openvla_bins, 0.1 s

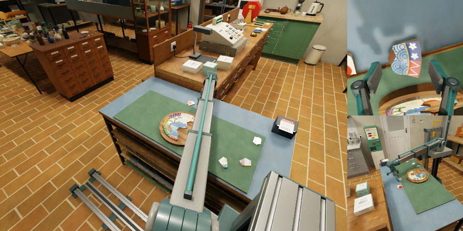R 218 -69 1197, -17 87 47, 64 46 -62, 73. Base. Camera 1601, 0 -74 -68

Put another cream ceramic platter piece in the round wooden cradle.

128 130 130 128 128 128 171 128 128 128
